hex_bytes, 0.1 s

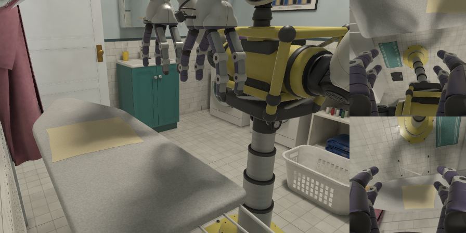R -54 161 1087, 0 100 0, 43 0 -90, 187, tips 29 -106 235, 29 106 235, -29 106 235, -29 -106 235. L 102 168 803, -2 100 -1, -43 0 90, 187, tips 29 107 235, 29 -106 235, -29 -106 235, -29 106 235. Camera 1253, 0 33 94, 100 1 0

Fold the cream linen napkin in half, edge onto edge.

77D82580B8008008002298008228008007B68018007B680180084980184D84D80E8028717FC22A8007DE8008008568018008568018007AA801
